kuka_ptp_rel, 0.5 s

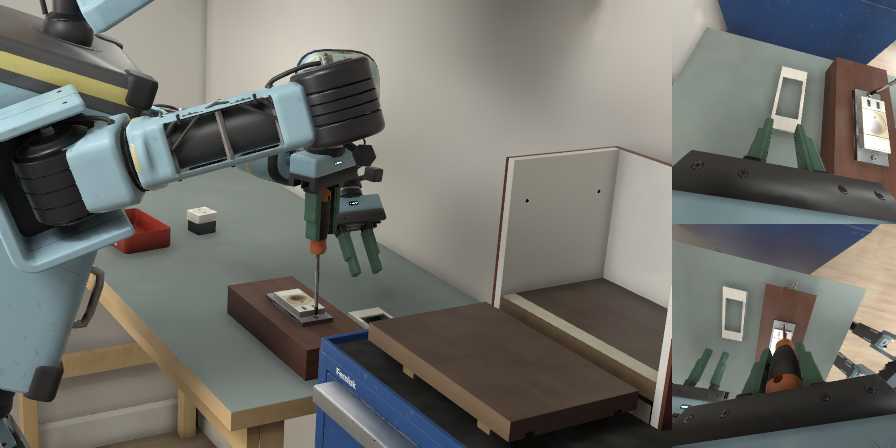R joints 128 21 -104 104 -73 79 133, 432 -52 204, 0 0 -100, -81 -59 0, 33. L joints 80 34 -67 86 -90 62 -38, 559 79 86, 12 -63 -77, -98 -18 0, 30. Torso joints 469. Base. Camera -88 -1563 728, 32 90 -31, 95 -32 5

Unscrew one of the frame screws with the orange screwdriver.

R: PTP_REL {A1 -3.67, A2 0.45, A3 4.17, A4 -0.27, A5 -2.69, A6 3.42, A7 -59.00}
R: GRIP(0.0)
L: PTP_REL {A1 -0.08, A2 -0.02, A3 -0.03, A4 -0.04, A5 -0.01, A6 -0.04, A7 -0.04}
